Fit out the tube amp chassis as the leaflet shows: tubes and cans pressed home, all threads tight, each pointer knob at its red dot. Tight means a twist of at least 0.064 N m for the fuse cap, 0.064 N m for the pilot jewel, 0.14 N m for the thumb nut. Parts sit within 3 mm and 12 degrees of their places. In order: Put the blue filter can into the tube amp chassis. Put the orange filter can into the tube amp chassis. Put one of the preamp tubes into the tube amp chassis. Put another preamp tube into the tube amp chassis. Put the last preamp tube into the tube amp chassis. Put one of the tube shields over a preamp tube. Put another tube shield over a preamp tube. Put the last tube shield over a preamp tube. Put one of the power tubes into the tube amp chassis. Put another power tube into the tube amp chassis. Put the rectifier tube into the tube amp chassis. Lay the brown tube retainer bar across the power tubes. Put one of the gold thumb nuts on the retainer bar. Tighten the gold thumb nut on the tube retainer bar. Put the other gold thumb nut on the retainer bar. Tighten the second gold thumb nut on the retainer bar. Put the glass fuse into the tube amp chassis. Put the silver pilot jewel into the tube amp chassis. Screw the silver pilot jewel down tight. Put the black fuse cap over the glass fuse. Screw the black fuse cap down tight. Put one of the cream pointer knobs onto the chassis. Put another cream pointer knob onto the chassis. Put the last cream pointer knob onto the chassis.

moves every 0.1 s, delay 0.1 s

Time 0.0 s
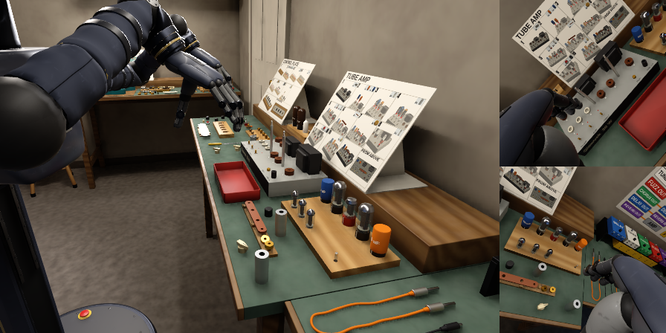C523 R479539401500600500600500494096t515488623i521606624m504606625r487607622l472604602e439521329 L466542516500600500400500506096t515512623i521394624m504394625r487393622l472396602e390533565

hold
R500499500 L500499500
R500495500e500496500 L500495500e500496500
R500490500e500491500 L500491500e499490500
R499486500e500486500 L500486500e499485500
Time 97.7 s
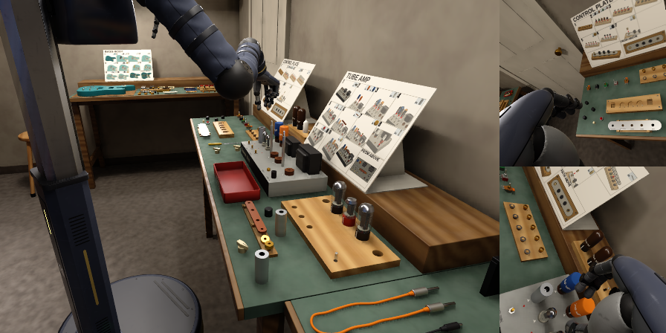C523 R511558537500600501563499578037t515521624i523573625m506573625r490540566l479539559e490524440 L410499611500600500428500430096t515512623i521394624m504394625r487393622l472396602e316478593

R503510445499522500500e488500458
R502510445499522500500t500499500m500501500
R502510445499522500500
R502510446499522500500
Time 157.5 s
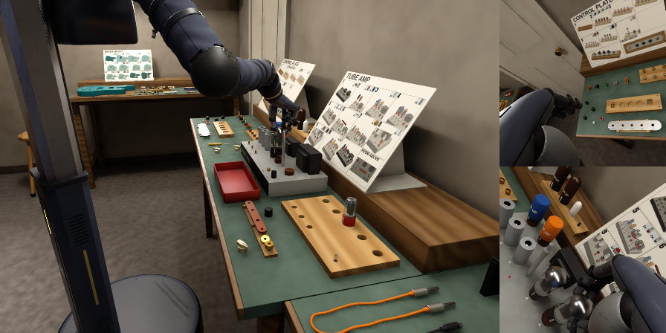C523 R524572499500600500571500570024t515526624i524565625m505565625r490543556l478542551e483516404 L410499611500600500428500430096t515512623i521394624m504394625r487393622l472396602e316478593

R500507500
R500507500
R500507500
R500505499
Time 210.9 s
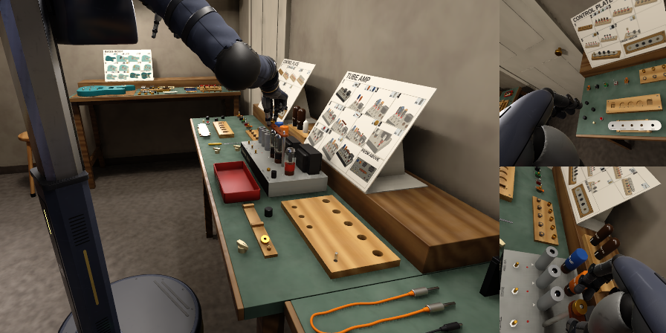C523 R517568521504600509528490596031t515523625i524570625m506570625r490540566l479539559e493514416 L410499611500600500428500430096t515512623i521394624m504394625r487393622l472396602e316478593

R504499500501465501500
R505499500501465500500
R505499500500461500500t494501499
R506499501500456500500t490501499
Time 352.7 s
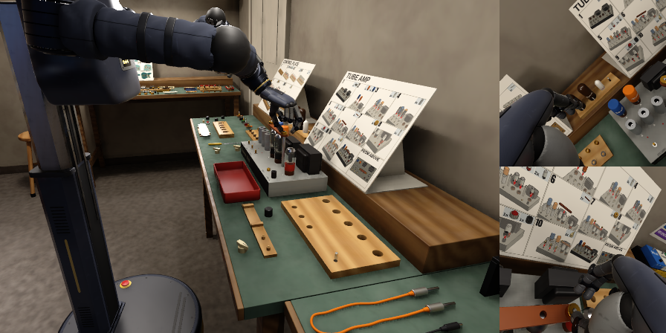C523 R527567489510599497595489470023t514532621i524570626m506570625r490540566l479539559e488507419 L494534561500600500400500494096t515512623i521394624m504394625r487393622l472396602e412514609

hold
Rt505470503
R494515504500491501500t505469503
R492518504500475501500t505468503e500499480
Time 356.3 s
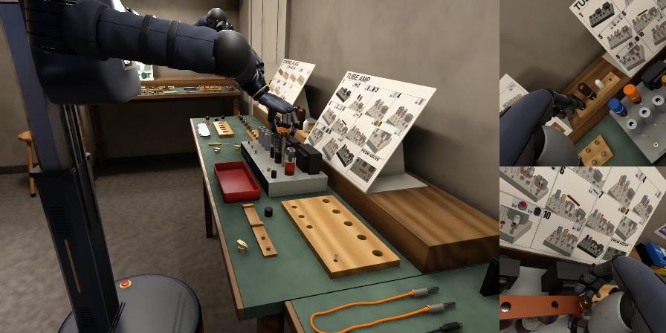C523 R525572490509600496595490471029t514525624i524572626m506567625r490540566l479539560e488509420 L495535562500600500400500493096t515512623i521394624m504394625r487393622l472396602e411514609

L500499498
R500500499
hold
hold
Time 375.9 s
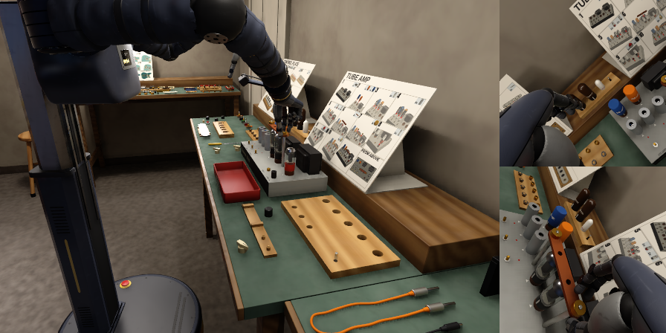C523 R525568490505600508542490590031t515524625i524570626m506570625r490540567l479539559e486491395 L494534562500600500400500494096t515512623i521394624m504394625r487393622l472396602e411513609

R501500499500479500500
R500500499500481500500e497535498
R499499500501488500500
R499501500t500505500i500495500m500495500
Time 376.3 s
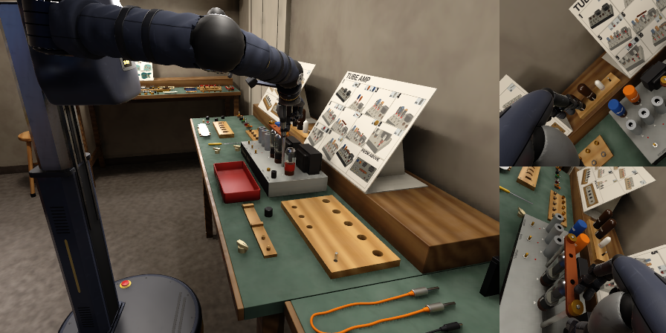C523 R526568489502599510516490598031t515524625i524570626m506570625r490540567l479539559e485503394 L494534562500600500400500494096t515512623i521394624m504394625r487393622l472396602e411514609

hold
Rt500505500i500494500m500495500
Rt500505500i500494500m500494500
Rt500504500i500494500m500495500
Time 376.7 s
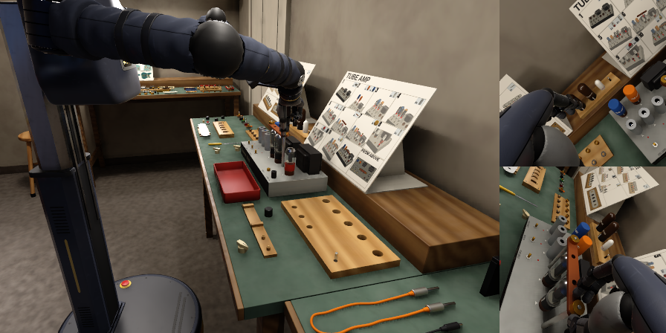C523 R526568489502599511515489598021t515529625i524564626m506565626r490540567l479539559e485506394 L494534562500600500400500494096t515512623i521394624m504394625r487393622l472396602e411514609

Rt500504500i500494500m500494500
Rt499500500i500494500m500494500
Rt500502499i500498499m500499499
Rt501516495i499492497m500493496r500500498l500500499
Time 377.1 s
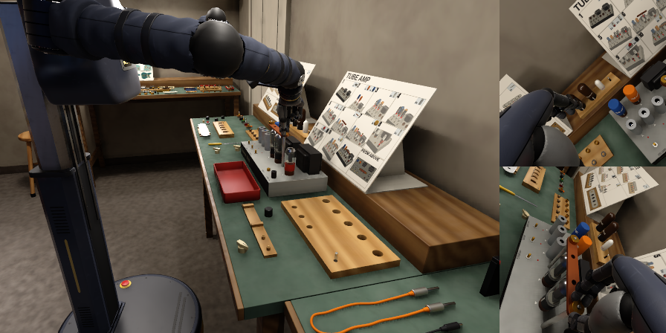C523 R526568489502599511515489598012t515531625i524558626m506558626r490540567l479539559e485506394 L494534562500600500400500494096t515512623i521394624m504394625r487393622l472396602e411514609

Rt503529489i497487494m499488493r500500497l500500497
R500500500500502500500t504534485i496483493m499484492
R499500500500509500500r500500497
R500500500500516500500i498486494r500500497l501501498
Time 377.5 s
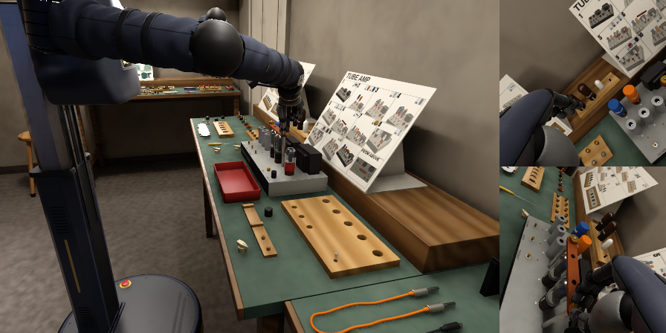C523 R526568489502599510517489598006t516536624i522555625m506558625r490540564l479539557e485506393 L494534562500600500400500494096t515512623i521394624m504394625r487393622l472396602e411514609

R500501500500519500500l501501498
R500501500499520500500m499483491r500500497l501501498
R500501500499520501500i496488494r500500497l500500498
R501501500500521501500t507531485i496489495m498481489l500500498
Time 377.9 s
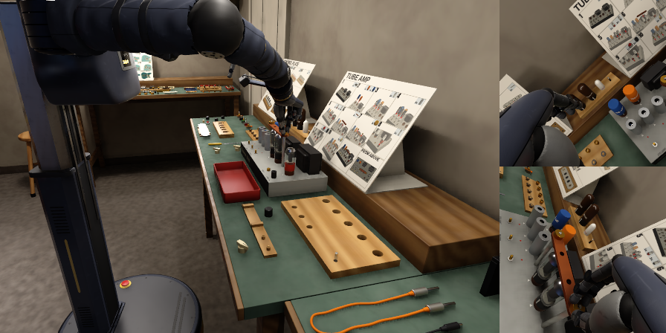C523 R525568489505599509543490590006t512535624i525553624m508559626r490540560l479540554e485497393 L494534562500600500400500494096t515512623i521394624m504394625r487393622l472396602e411514609

R500501500500521500500t508531485r500501497l500500498
R501501500500521500500t511532485l500501498
R501501500500520500500m503484491
R501504501499520501500t508524488i496489495m504489494r499501499
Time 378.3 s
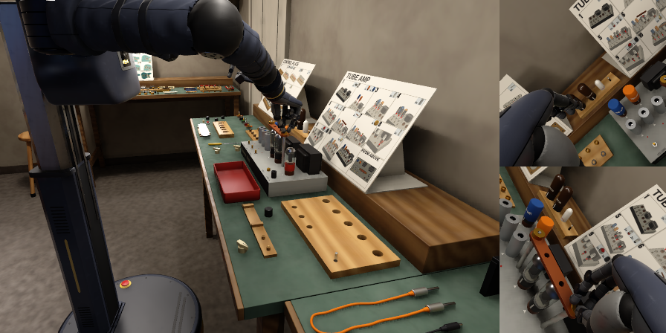C523 R525567489508599508568489573000t511542621i525552624m501555624r491541557l479541552e485497393 L494534561500600500400500494096t515512623i521394624m504394625r487393622l472396602e411514609

R501504502499521501500e502510509
R500505504500521501500e503507512
R501505503500521501500m500484493r500502499
R502505502499521501500
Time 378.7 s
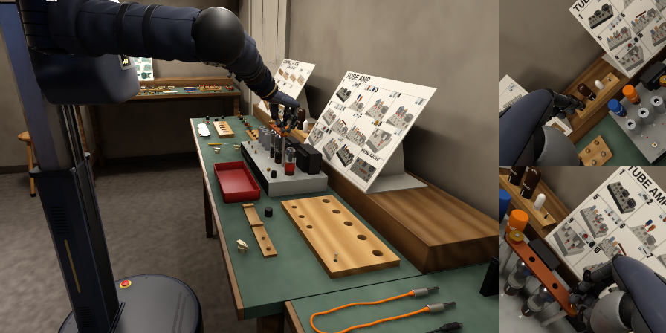C523 R525567489510599506586489550000t510544621i527552624m504559625r490542557l479541551e486501396 L494534561500600500400500494096t515512623i521394624m504394625r487393622l472396602e411513609

R502505501499521501500
R503504499500519501500t512521490
R502504498500512501500t511511496i498499499m503490495r500499502l500500501
Rt508493502i499512502m503502499r500498506l500499503
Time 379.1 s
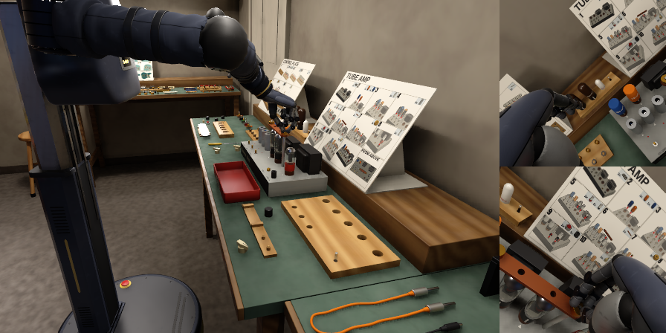C523 R525567490511599503596488526000t504544620i524549623m502558625r490543556l479541551e487504402 L494534562500600500400500493096t515512623i521394624m504394625r487393622l472396602e411514609

Rt506482503i500518502m503510500r500497507l501498507
Rt507478505i501520503m502510501r500498507l500499504
Rt509476505i501520503m503510501
R500504499t512480504i500507501m501504501l500500502
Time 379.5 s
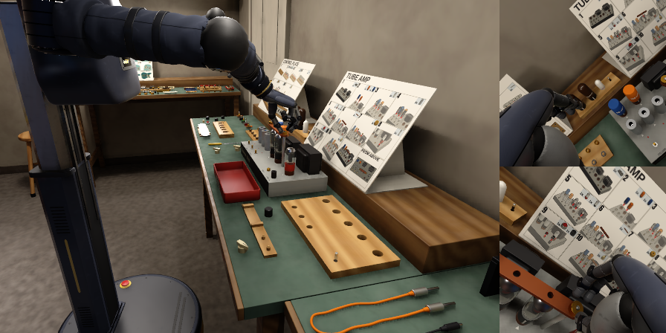C523 R526568489511599503597489524023t509529623i524566625m505568625r490540564l479540557e487504403 L494534562500600500400500494096t515512623i521394624m504394625r487393622l472396602e411514609

Rt506495501m501500500r500500502l501499503
Rt502503500i499499500
hold
Ri500499500
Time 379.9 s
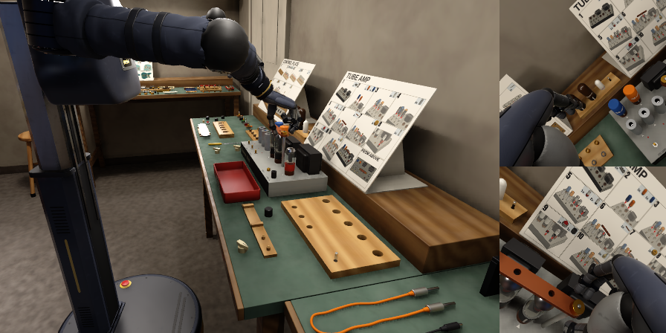C523 R526568489510599502597489523034t516521625i524571626m507570625r490540566l479539559e487505403 L494534562500600500400500494096t515512623i521394624m504394625r487393622l472396602e411514609

Rt499502500
hold
Rt500502500i500499500m500499500
Rt500501500
R500498500
R500489500
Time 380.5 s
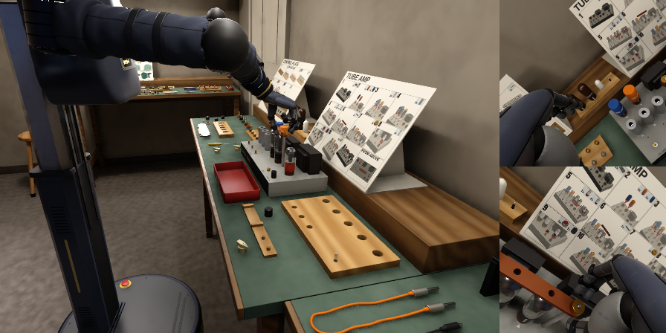C523 R526568489510599502597490523030t515524625i524569626m507569625r490540566l479539560e487505403 L494534562500600500400500494096t515512623i521394624m504394625r487393622l472396602e411514609

R500482500
R500486500
hold
hold
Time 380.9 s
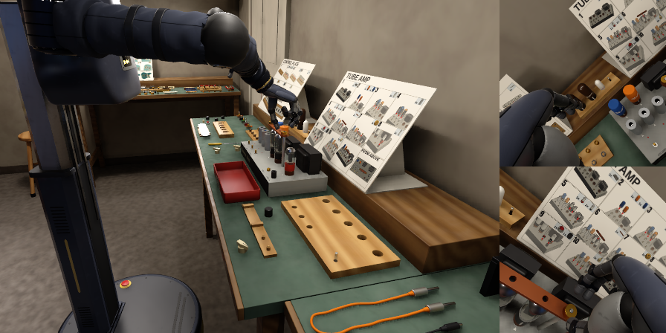C523 R526563489510599502597490523030t515524625i524569626m507569625r490540567l479539560e487502403 L494534562500600500400500494096t515512623i521394624m504394625r487393622l472396602e411514609

hold
Rt500498500i500503500m500499499
Rt500490501i499512502m499489492
Rt500477501i497525501m498481477
Rt500472500i495530499m499477460
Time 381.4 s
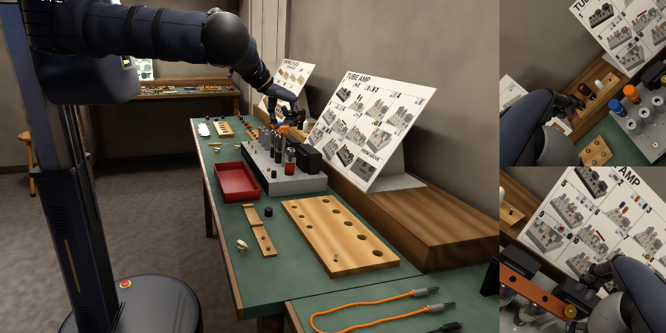C523 R526563489510599502597490523035t515519625i523577627m506562620r490540567l479539560e487502403 L494534562500600500400500494096t515512623i521394624m504394625r487393622l472396602e411514609

Rt500474498i495524497m501486460
Rt500483497i494513497
Rt500492498
Rm500500496
